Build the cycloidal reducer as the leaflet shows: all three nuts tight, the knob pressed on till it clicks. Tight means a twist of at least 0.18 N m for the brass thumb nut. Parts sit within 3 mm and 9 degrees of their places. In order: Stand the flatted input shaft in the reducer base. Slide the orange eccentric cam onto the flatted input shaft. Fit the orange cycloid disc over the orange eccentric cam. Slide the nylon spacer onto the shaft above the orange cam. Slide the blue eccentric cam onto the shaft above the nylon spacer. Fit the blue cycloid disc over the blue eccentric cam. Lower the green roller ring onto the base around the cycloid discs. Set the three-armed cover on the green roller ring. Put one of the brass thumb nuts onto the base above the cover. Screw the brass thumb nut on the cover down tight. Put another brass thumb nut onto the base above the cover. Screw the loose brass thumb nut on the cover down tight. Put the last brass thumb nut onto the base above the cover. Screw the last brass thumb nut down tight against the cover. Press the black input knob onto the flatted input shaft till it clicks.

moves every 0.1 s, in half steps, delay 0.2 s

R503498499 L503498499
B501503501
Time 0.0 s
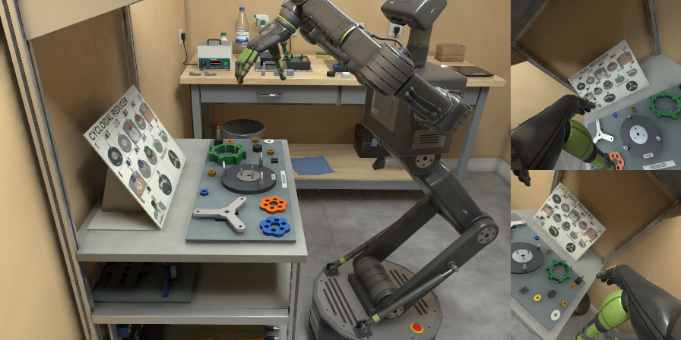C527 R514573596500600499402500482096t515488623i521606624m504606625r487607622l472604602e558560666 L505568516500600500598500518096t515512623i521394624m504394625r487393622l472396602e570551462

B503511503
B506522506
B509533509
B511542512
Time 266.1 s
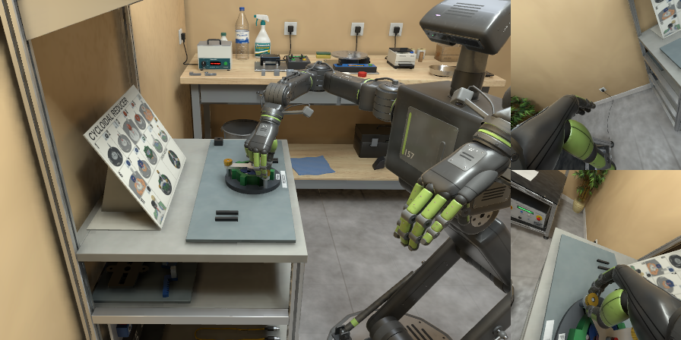C527 R507634504500600500450500413017t515528624i524560626m510560625r490542556l478542551e555588592 L569590377500600501594500534096t515512623i521394624m504394625r487393622l472396602e646579344

R500498500500516500500
R499498502500516500500
R499498502500516500500
R501498503500516500500t509539482m495481490
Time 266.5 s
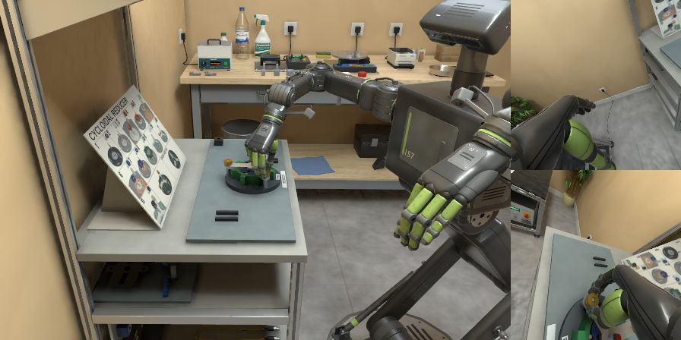C527 R507634504500600500440500420017t513528624i524560626m510560625r490543556l478542551e555588592 L569590377500600501594500534096t515512623i521394624m504394625r487393622l472396602e646579344

R501498503500516500500
R499498502502512501500
R499498502502508501500t511538482m502484491
R499498502500506500500m503486493
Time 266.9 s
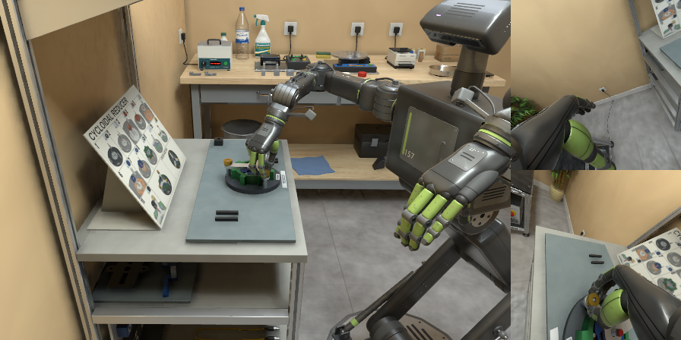C527 R508634504500600500432500426014t512529624i524560626m502557624r490543556l478542551e555588592 L570590377500600501594500534096t515512623i521394624m504394625r487393622l472396602e646579344

R500498500500506500500
R503498499500506500500
R503498499500506500500t510538482i496478490m499484492
R503498499500510500500
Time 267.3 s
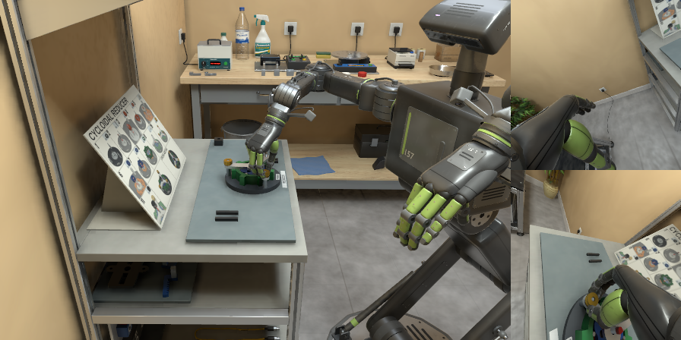C527 R507634505500600500429500429015t514529624i524561626m506558625r490543556l478542551e555588592 L569590377500600500594500534096t515512623i521394624m504394625r487393622l472396602e646579344

R503498499500516500500
R501498498500516500500
R500498500502516501500
R502498501502512501500
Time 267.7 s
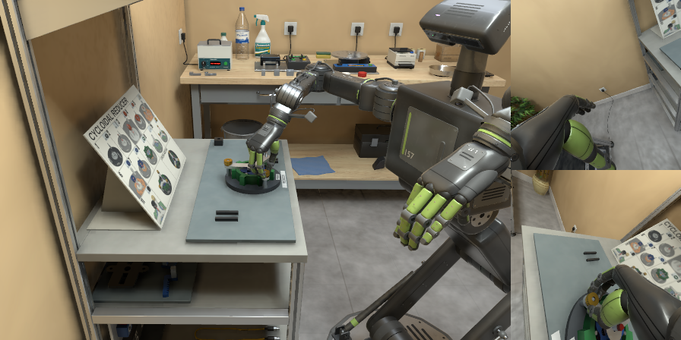C527 R507634505500600500423500436014t512530624i526560625m505558625r490543556l478542551e554589592 L569590377500600500594500534096t515512623i521394624m504394625r487393622l472396602e646579344

R502498501500508500500t513538482i493479491
R502498501500506500500
R502498501500506500500
R503498499500506500500
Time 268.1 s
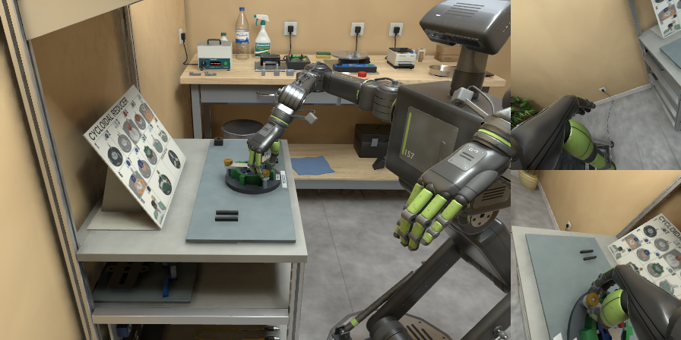C527 R507634505499600500419499442015t513529624i519562626m505557625r490543556l478542551e554589591 L569590377500600501594500534096t515512623i521394624m504394625r487393622l472396602e646579344

R503498499501506498500i502476490m500486493
R503498499501506498500
R503498499500508500500
R504498497500506500500
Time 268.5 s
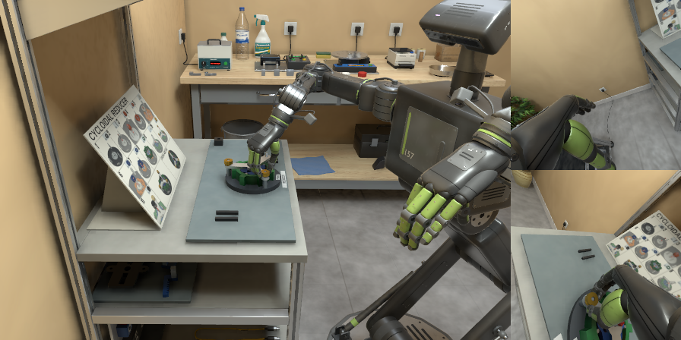C527 R507634505500600500416500445015t515529624i521562626m505556624r490543556l478542551e553589591 L569590377500600500594500534096t515512623i521394624m504394625r487393622l472396602e646579344

R504498497500506500500
R504498497500506500500
R504498497500506500500m500489494
R504498497500510500500
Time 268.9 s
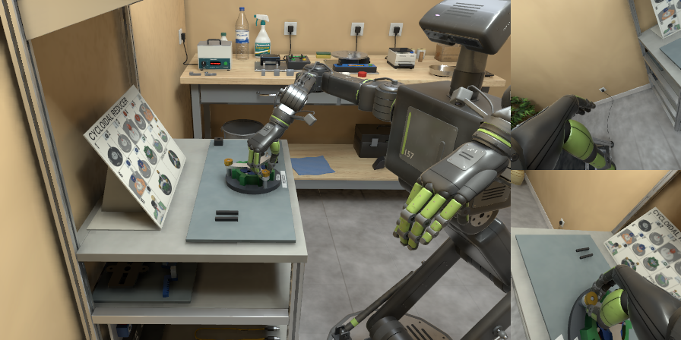C527 R507634505500600500414500449014t515530624i522562626m505556624r490543556l478542551e553589591 L569590377500600500594500534096t515512623i521394624m504394625r487393622l472396602e646579344

R504498497500514500500
R504498497500512500500e490492493 Le500500500
R504498497501508498500
R504498497501506498500
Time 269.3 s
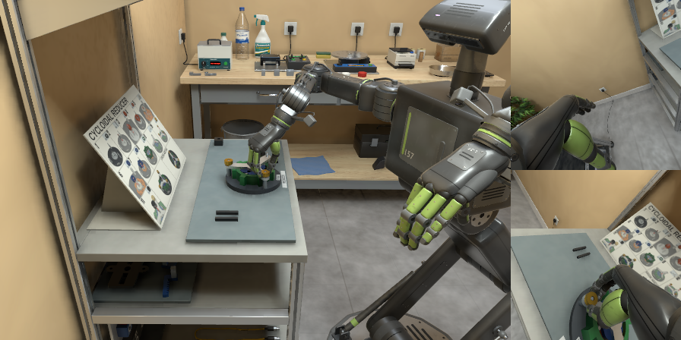C527 R507634505500600500410499456014t514530624i522562626m505556624r490543556l478542551e551588590 L569590377500600500594500534096t515512623i521394624m504394625r487393622l472396602e646579344

R503498499500506500500
R503498499502506501500t511537482i497475489
R503498499500506500500
R502498496500506500500
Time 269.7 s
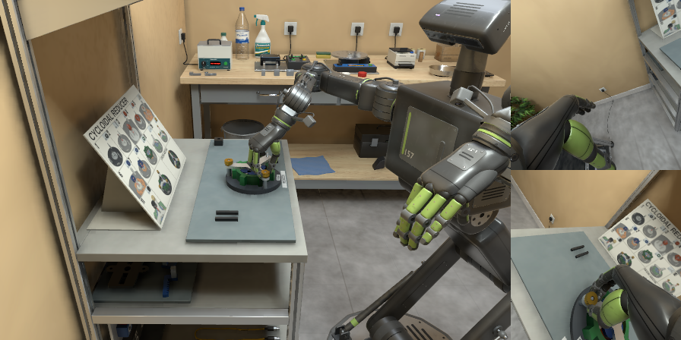C527 R507634505500600500409500460013t514531624i524563626m505555624r490543556l478542551e551588589 L569590377500600500594500534096t515512623i521394624m504394625r487393622l472396602e646579344

R502498496500506500500i494474488m501492496
R502498496500506500500
R504498497500506500500
R505496496501504498500
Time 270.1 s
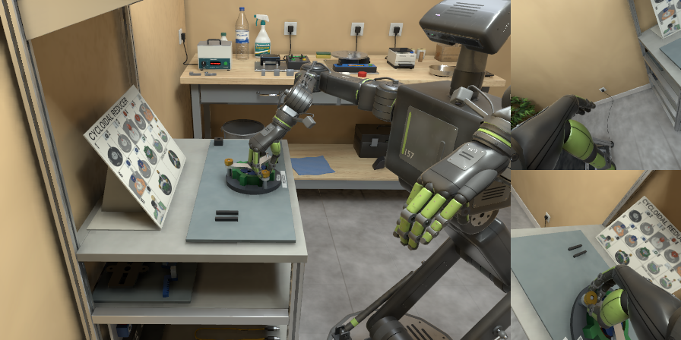C527 R507634505499600500407499464012t514531623i527562626m506553623r490543556l478542551e550588589 L569590377500600500594500534096t515512623i521394624m504394625r487393622l472396602e646579344

R505496496501504498500
R502498496
Rt512536482i492473488
hold
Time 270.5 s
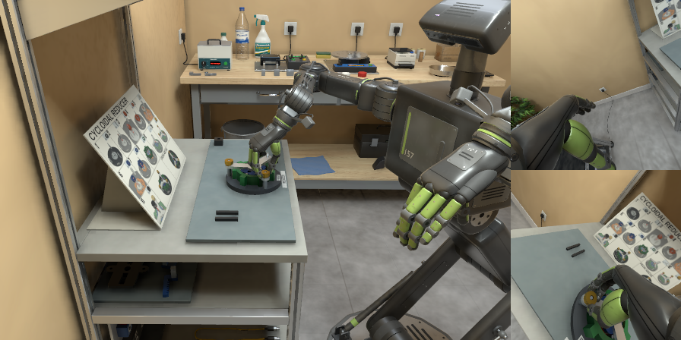C527 R507634505500600500406500467011t514531623i527562626m507554624r490543556l478542551e549588588 L569590377500600500594500534096t515512623i521394624m504394625r487393622l472396602e646579344

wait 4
Rt510528489i494478491m499495497
Rt504510497i498492498m500498499
Rt500499500i500501500m500501500
R503498499t500497500i500503500m501503500
Rt500496500i500505500m500505500
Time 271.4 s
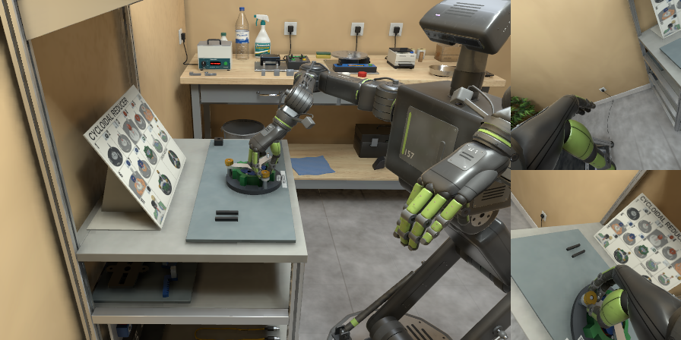C527 R507634505500600500406500466014t514530624i527563626m506555624r490543556l478542551e549588588 L569590377500600501594500534096t515512623i521394624m504394625r487393622l472396602e646579344

Rt501485500i498515499m500521501r500498503l500498504
Ri498515498m500526500r500497504l500499503
Rt501491500i498509499m500519500r500498506l501498506
Ri499502500m500505501l500500503
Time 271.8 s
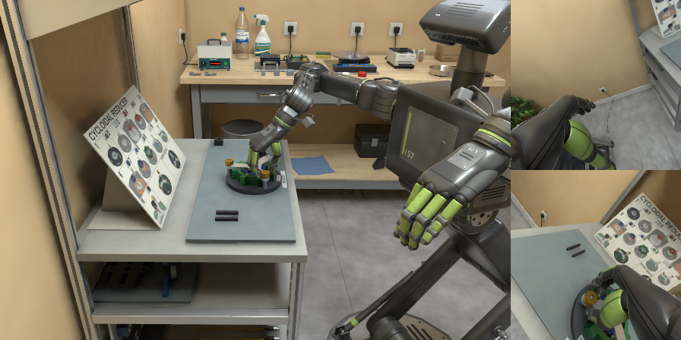C527 R507634505500600500406500467036t514520624i526574626m507569625r490542558l478541553e549588588 L569590377500600501594500534096t515512623i521394624m504394625r487393622l472396602e646579344

Ri499499500m500498501l500500503
Rt500500501r500500502l500500502
Rr500500502
Rr500500502
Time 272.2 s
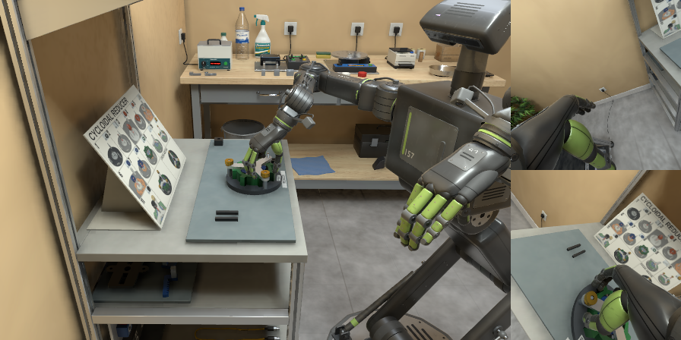C527 R507634505500600500406500467049t515515624i524579625m507579625r490540563l478540558e549588588 L569590377500600501594500534096t515512623i521394624m504394625r487393622l472396602e646579344

Rr500500502l501500501
R502498501500498500500
R502498501500488500500l500499501
R501498498500474500500l500499501
R502498496500452500500
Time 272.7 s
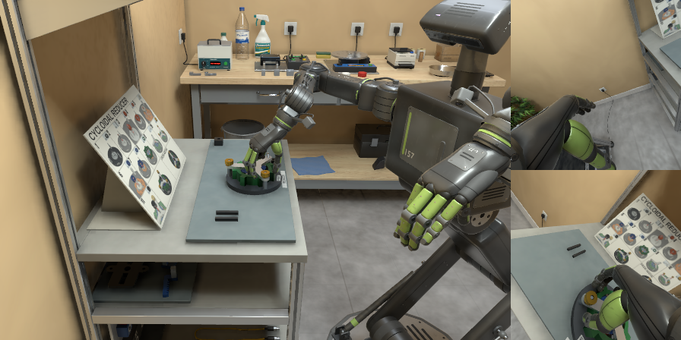C527 R508634505500600500407500463049t515515625i524579625m507579625r490540566l479539559e550588588 L569590377500600501594500534096t515512623i521394624m504394625r487393622l472396602e646579344

R504496497500434500500
R504496497498426499500
R502496496498428499500
R499496497500444500500
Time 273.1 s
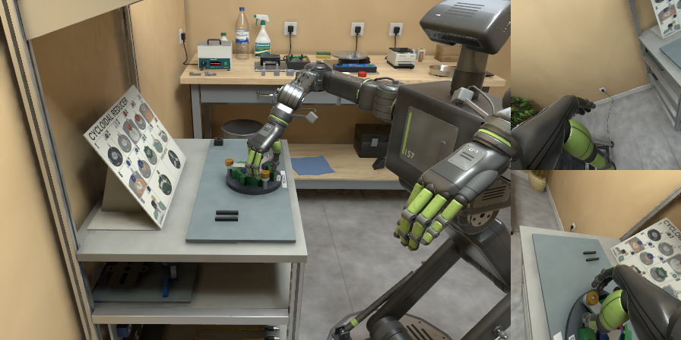C527 R508633504500600500433501426049t515515625i524579625m507579625r490540566l479539560e554588592 L570590377500600501594500534096t515512623i521394624m504394625r487393622l472396602e646579344

R501496498500464500500
R501498498500482500500
hold
R502498501
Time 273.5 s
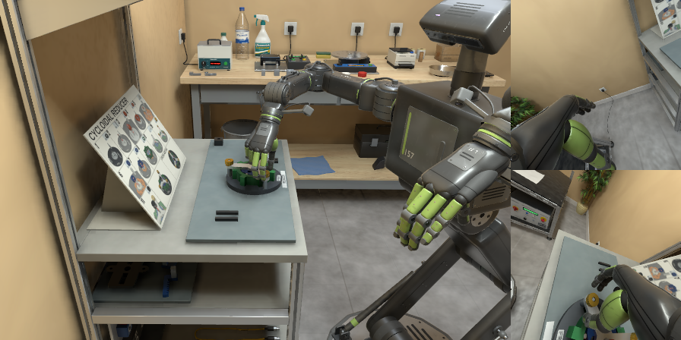C527 R508633503500600500458500409049t515515625i524579625m507579625r490540566l479539560e553588591 L569590377500600501594500534096t515512623i521394624m504394625r487393622l472396602e646579344

hold
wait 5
R500502500498500499500t500505499i500495500m500495500
R497506501
Rt500505500m500495500
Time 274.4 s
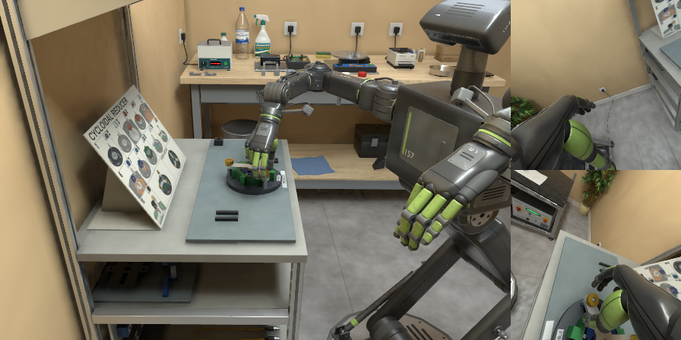C527 R508633503500600500458500409046t515516625i524577625m507577625r490540566l479539560e553588591 L569590377500600501594500534096t515512623i521394624m504394625r487393622l472396602e646579344

Rt500504500i500496500m500495500
Ri500496500m500495500
Rt500504500i500496500m500495500
Ri500496500m500495500
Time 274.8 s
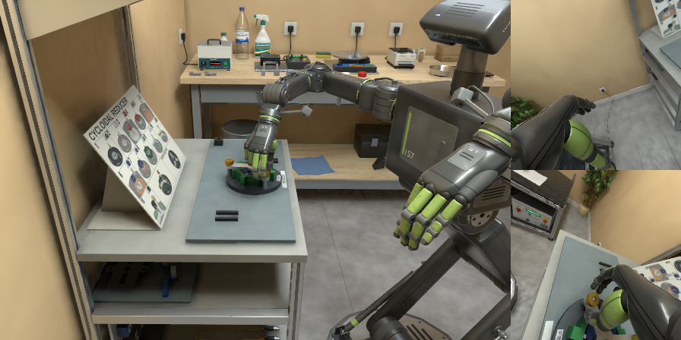C527 R508634503500600500458500409034t515522624i524571625m507570625r490540566l479539560e553589591 L569590377500600501594500534096t515512623i521394624m504394625r487393622l472396602e646579344

Rt500504500i500496500m500495500
Rt500504500i500496500m500495500
Rt500504500i500496500m500495500
Rt500504500i500496500m500495500
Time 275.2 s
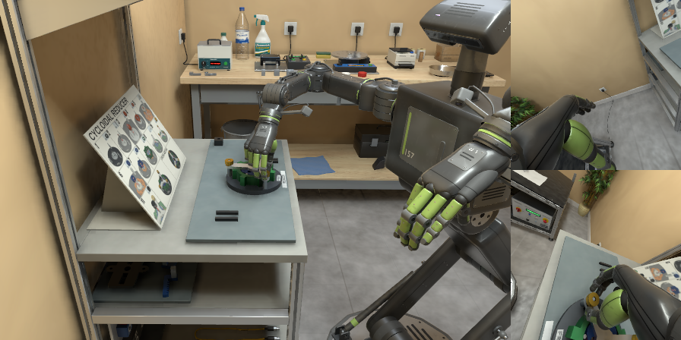C527 R508634503500600500458500409024t515526624i524566625m507564625r490540566l479539560e553589591 L569590377500600501594500534096t515512623i521394624m504394625r487393622l472396602e646579344

Rt500499500i500496500m499500500
Rt500501500i499500500m500498499
Rt500508498i499498499m500496498r500500499l500500499
Rt501513497i499496499m500493498r500500497l501500497
hold
Rt501514496i499494498m499492497r500500497l501501497
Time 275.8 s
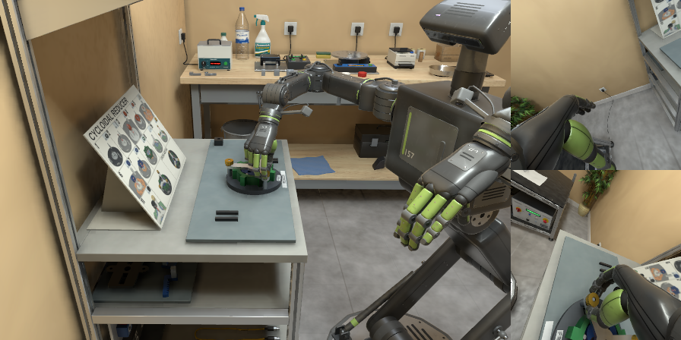C527 R508634503500600500458500409020t515528624i523564625m507562625r490540565l479539559e553589591 L569590377500600501594500534096t515512623i521394624m504394625r487393622l472396602e646579344

Rt502522493i499490497m499488495r500500497l501500497
R500498500500502500500t503527490i498487495m499486493r500500497l500500498
Rt503528489m499485493r500500497l500500498
R503498499500502500500t503529489i498486495r500500497l500500498
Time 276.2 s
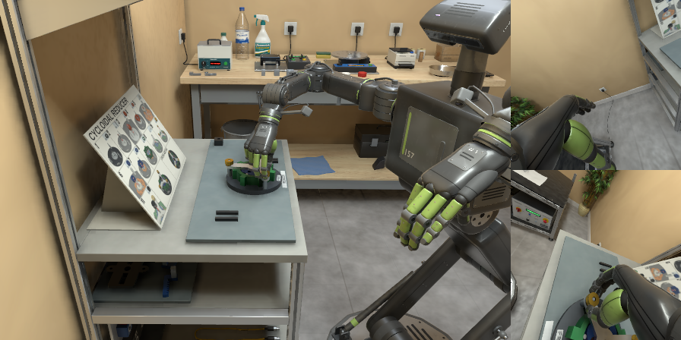C527 R508634503500600500457500410018t515529624i524563625m506561625r490540561l479539555e553589591 L569590377500600501594500534096t515512623i521394624m504394625r487393622l472396602e646579344

R503498499500504500500l500501498
R500498500500508500500t504530488r500501498l500501498
R500498500500512500500i498485495m501485493
R503498499500514500500t505531487i497485495l500501499
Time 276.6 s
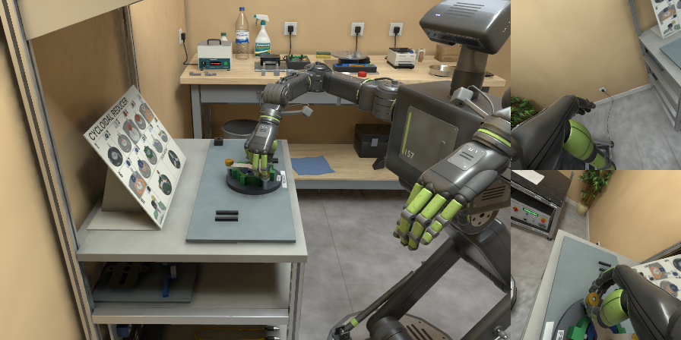C527 R508634503501600500454500411016t514530624i524563625m505560625r491540558l479540552e554589591 L569590377500600501594500534096t515512623i521394624m504394625r487393622l472396602e646579344

R503498499500516500500m500485493r499501499
R503498499500520500500t506535485i496483494m498483492l500501499
R503498499502520501500r499501499
R503498499502520501500t507535484r500502499
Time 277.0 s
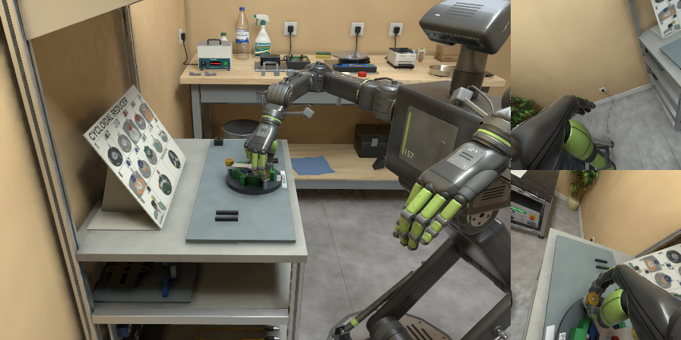C527 R508634503501600499443500418016t513530624i524562625m507560625r490541557l478541551e554589592 L569590377500600500594500534096t515512623i521394624m504394625r487393622l472396602e646579344

R503498499500522500500t509535484i498483493
R500498500500520500500
R500498500500514500500
R502496501500510500500
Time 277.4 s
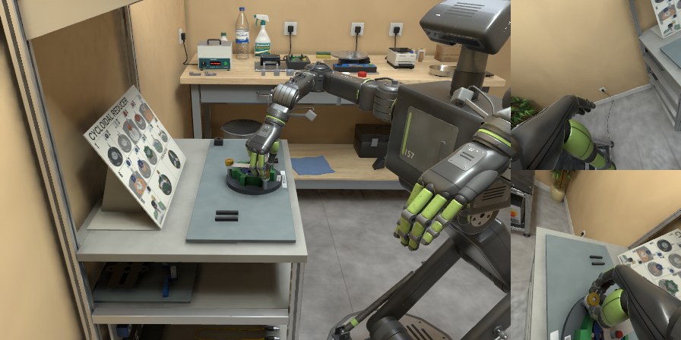C527 R508634503500600500431500427015t510531623i525561625m505560625r490543556l478542551e554589591 L569590377500600501594500534096t515512623i521394624m504394625r487393622l472396602e646579344

R502496501500508500500t513534485m500482491
R502498501502508501500
R503498499500508500500
R503496499500508500500
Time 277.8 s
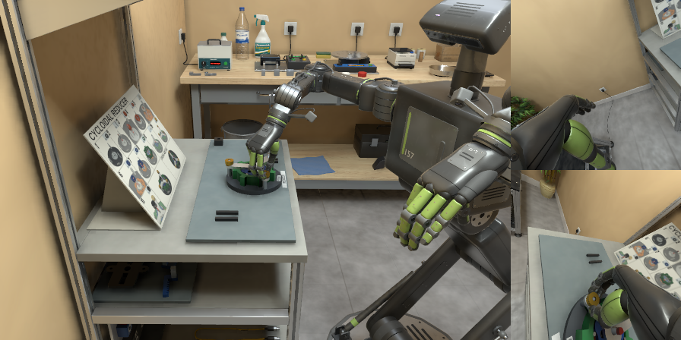C527 R508634503500600500427500432015t510531623i525561625m506561625r490543556l478542551e553589591 L569590377500600501594500534096t515512623i521394624m504394625r487393622l472396602e646579344

R503496499500514500500t514534484
R503498499500518500500
R503496499500514500500t515535484i495483493e495492497 Le500500500
R502496501500510500500
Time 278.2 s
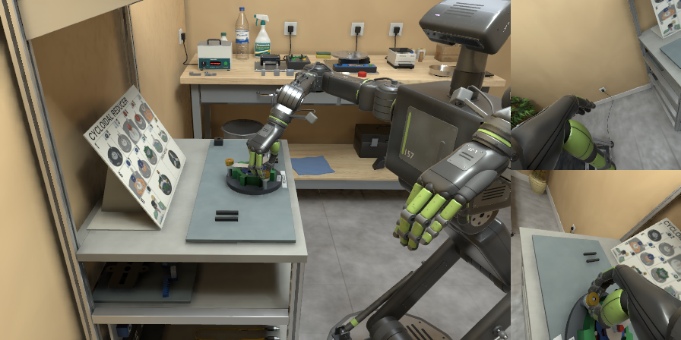C527 R508634503500600499421500439015t510531623i525561625m507561626r490543556l478542551e553589591 L569590377500600500594500534096t515512623i521394624m504394625r487393622l472396602e646579344

R502498501500496500500t517535484
hold
hold
hold
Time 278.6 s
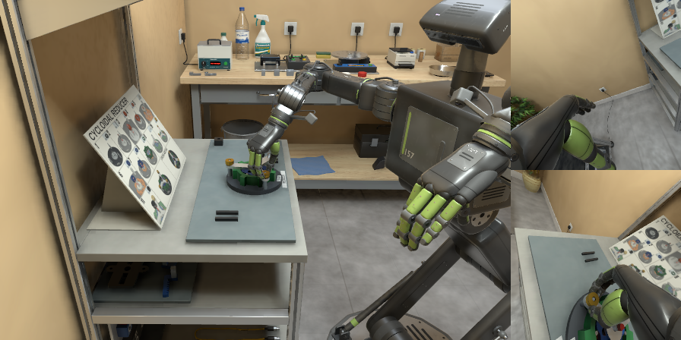C527 R508634503500600499421499438016t511531624i524562625m507561626r490543556l478542551e553588591 L569590377500600501594500534096t515512623i521394624m504394625r487393622l472396602e646579344

hold
Rt517535483
hold
Rt510519494i498491497m499490496
R503498499t499500500i500499500m500499500
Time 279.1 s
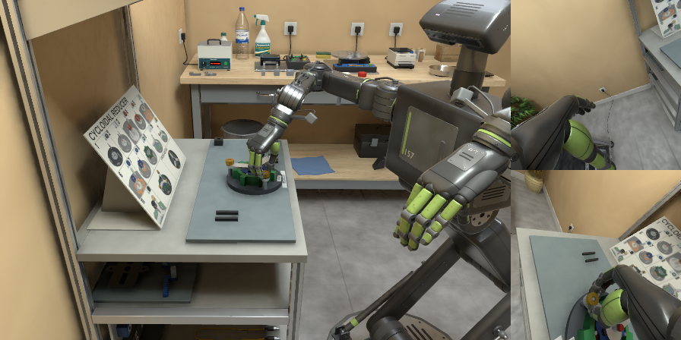C527 R507634503500600499421499438016t512530624i524562625m507560625r490543556l478542551e553588591 L569590377500600501594500534096t515512623i521394624m504394625r487393622l472396602e646579344

Rt499498500i500502500m500502500
Rt500496500i500504500m500504500
Rt502491500i500510500m500511499r500499502l500499501
Rt504479500i500523500m500523499r500497503l501497503
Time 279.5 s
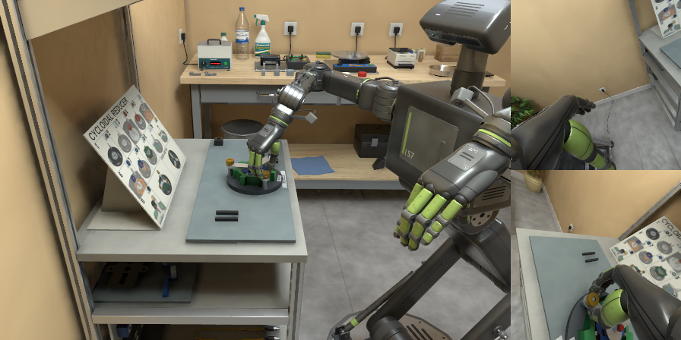C527 R508634503500600499421500439022t510527624i524565625m507563626r490543556l478542551e553588591 L569590377500600501594500534096t515512623i521394624m504394625r487393622l472396602e646579344

Rt503483500i500517500m500519499r500499505l501498505
Rt502490500i500509500m500510500r500499503
Rt501498500r500500502l500500502
Rr500500502l500500502
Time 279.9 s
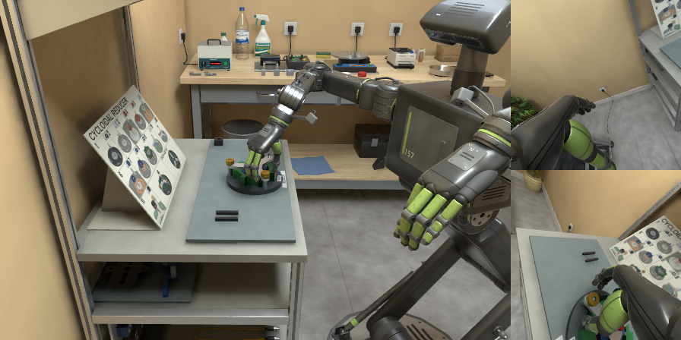C527 R508634503500600499421500439061t514509624i524584625m507585625r490541561l479539555e553588591 L569590377500600501594500534096t515512623i521394624m504394625r487393622l472396602e646579344

Rt501501500r500500502
Rr500500502l500500502
Rr500500502
Rr500500502l501500502
Rr500500502
hold
Rr500499501
R502494501t500505500i500496500m500495500
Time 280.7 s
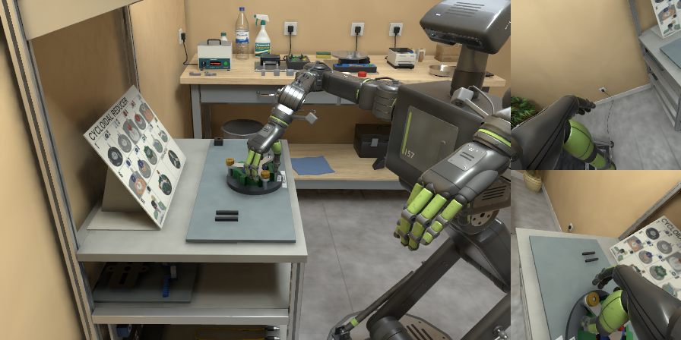C527 R508634503500600499421500439060t515509624i524585626m507585625r490541565l479539559e553588591 L569590377500600501594500534096t515512623i521394624m504394625r487393622l472396602e646579344

R502486501
R501476507t500505500i500495500m500495500
R499470520t500504500i500495500m500495500
R497468539t500504500i500495500
R497474562t500503500i500498500
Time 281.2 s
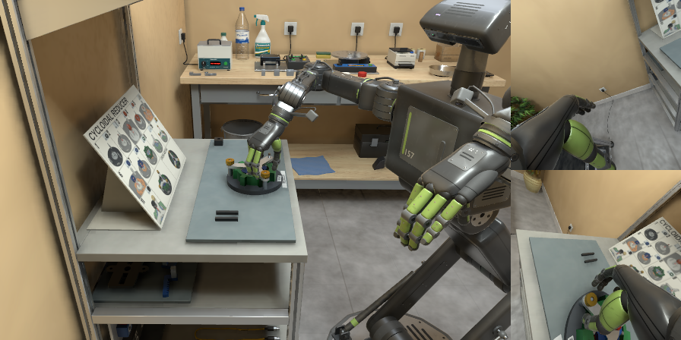C527 R508630504500600499421500439050t515514624i524580626m507579626r490540566l479539559e554587592 L569590377500600501594500534096t515512623i521394624m504394625r487393622l472396602e646579344

R495484583t501514498i499493499m499493498r500500498l500500498
R495494599t500504499i500497499m499497499r499500500l499500500
R494502605500498500500t500498500i500501500m500501500r500500501l500500501
R493506607
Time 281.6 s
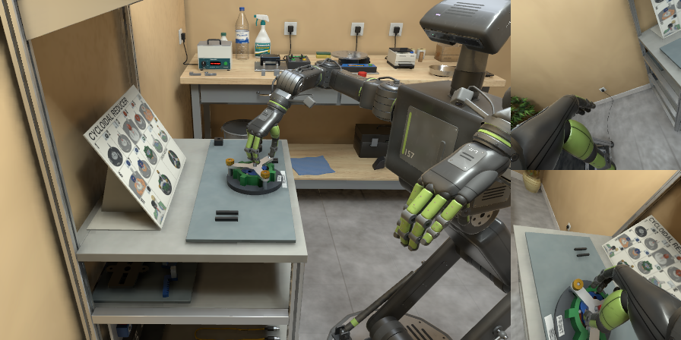C527 R507626519500600499421499439034t516524623i523573625m506573624r490540565l479539558e569588599 L569590377500600501594500534096t515512623i521394624m504394625r487393622l472396602e646579344

R494510605t500496501
R494514605501498498500
R493518603
R493522603
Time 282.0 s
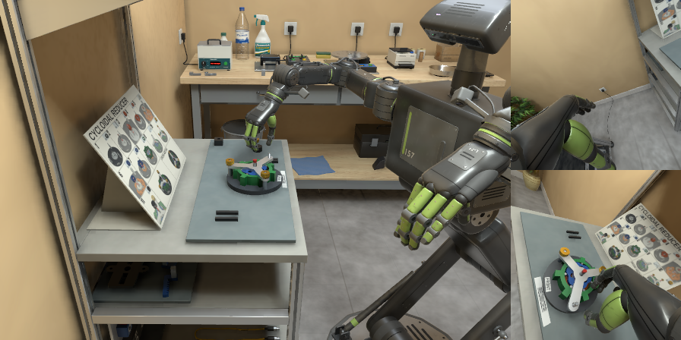C527 R506628543500600499421499438042t515519624i524576625m506575625r490540566l479539560e585588604 L570590377500600501594500534096t515512623i521394624m504394625r487393622l472396602e646579344

R493524603e533506506
R493524603e524508501
R493524603502498501500e516506499
R493526603e505506498
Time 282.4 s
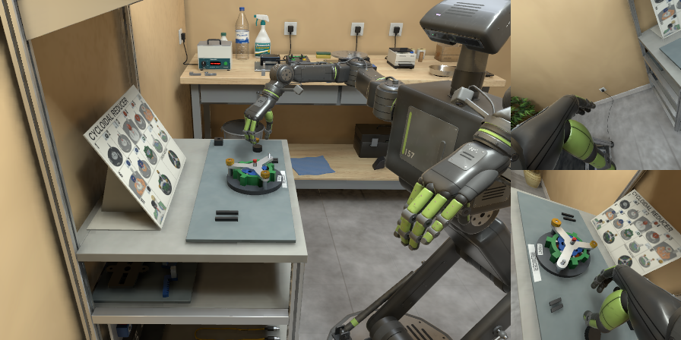C527 R504633566500600499422499438042t515518624i524576625m506575625r490540566l479539560e593589605 L570590377500600501594500534096t515512623i521394624m504394625r487393622l472396602e646579344

R494524594e498508499
R494522580
R495518561503498499500
R498512538
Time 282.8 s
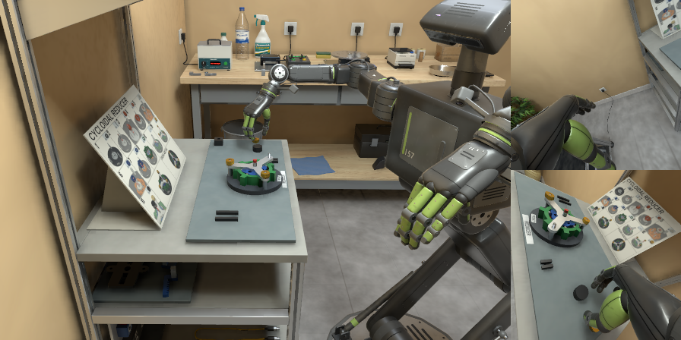C527 R503639588500600499422499437042t515518624i524576625m506575625r490540566l479539560e594590605 L570590377500600500594500534096t515512623i521394624m504394625r487393622l472396602e646578344

R498504517
R500500504
R500498500
hold
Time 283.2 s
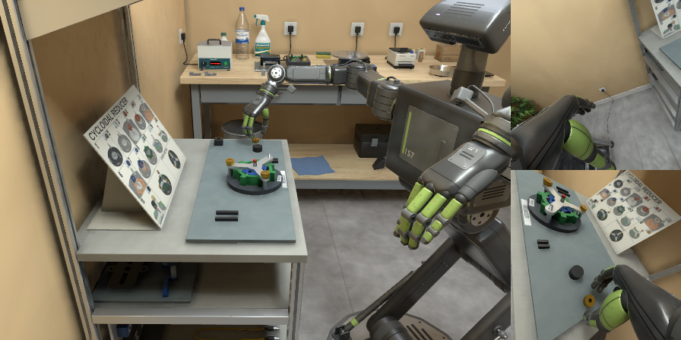C527 R502641596500600500423500436042t515518624i524576625m506575625r490540566l479539560e592590605 L570590377500600500594500534096t515512623i521394624m504394625r487393622l472396602e646579344

hold
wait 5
R498498495
hold
hold
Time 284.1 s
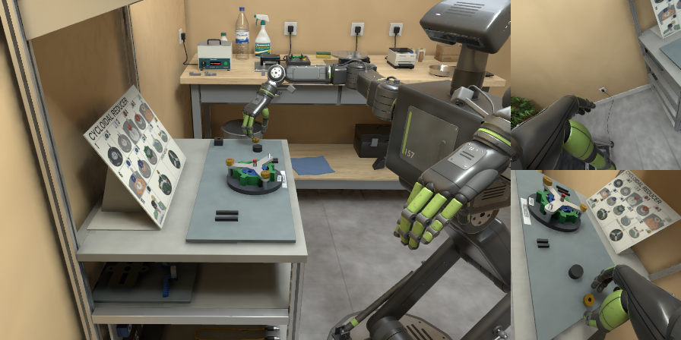C527 R502641596500600500423500437042t515518624i524576625m506575625r490540566l479539560e592590605 L570590377500600500594500534096t515512623i521394624m504394625r487393622l472396602e646578344

hold
R498500499
R496504498
R495506497
R495508497
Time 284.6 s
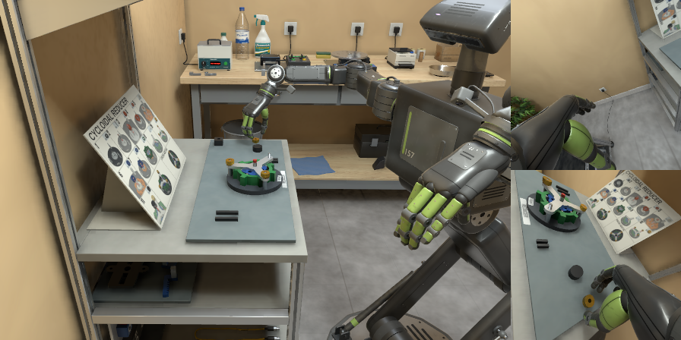C527 R502642596500600500423500437042t515518624i524576625m506575625r490540566l479539560e592590605 L570590377500600500594500534096t515512623i521394624m504394625r487393622l472396602e646578344

R496508495
R497508496
R499508497
R501508498
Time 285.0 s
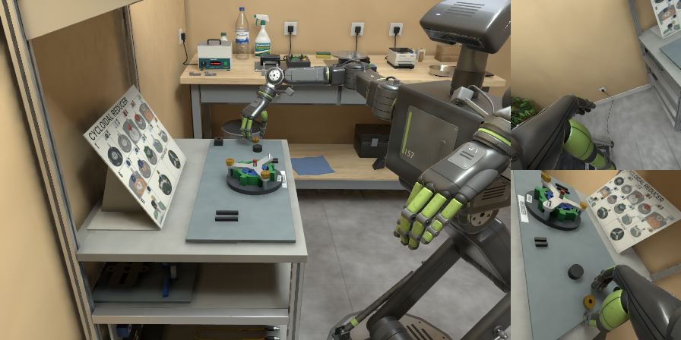C527 R501644595500600500423500437042t515518624i524576625m506575625r490540566l479539560e591590605 L570590377500600500594500534096t515512623i521394624m504394625r487393622l472396602e646579344

R501508498
R498508499
R498508499
R501508498
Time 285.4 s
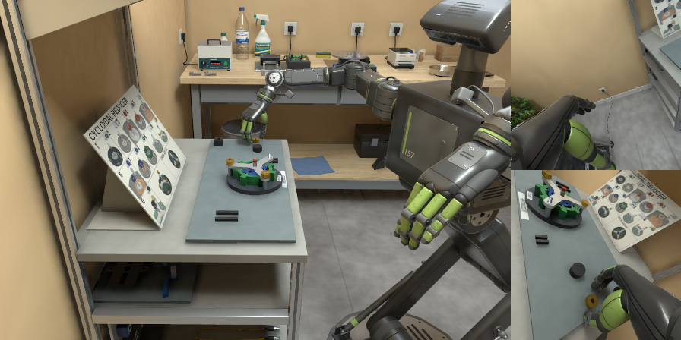C527 R501646595500600500423500437042t515518624i524576625m506575625r490540566l479539560e591590605 L570590377500600500594500534096t515512623i521394624m504394625r487393622l472396602e646579344

R501508498
R501508498
R500496500
R500496500
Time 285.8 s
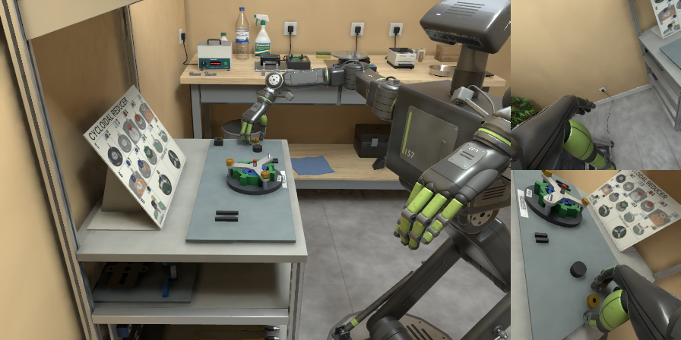C527 R501647595499600500423499437042t515518624i523575625m506575625r490540566l479539560e591590605 L570590377500600500594500534096t515512623i521394624m504394625r487393622l472396602e646578344

hold
hold
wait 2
R502498501t500505500i500495500m500496500
hold
